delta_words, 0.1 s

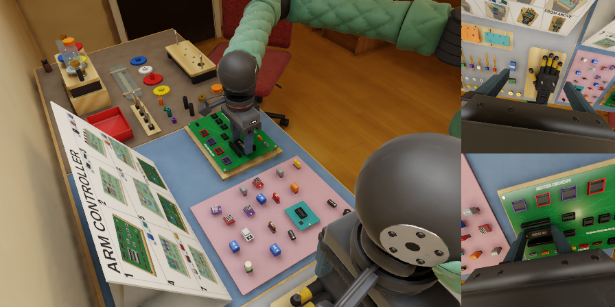R -6 590 626, 1 100 0, -50 0 87, 51. L 120 395 137, 0 100 0, -46 0 89, 110. Camera 628, -4 71 71, 100 6 0

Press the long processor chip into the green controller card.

R down 2 near 1 tipaway 0 open 14 L right 0 tipaway 0
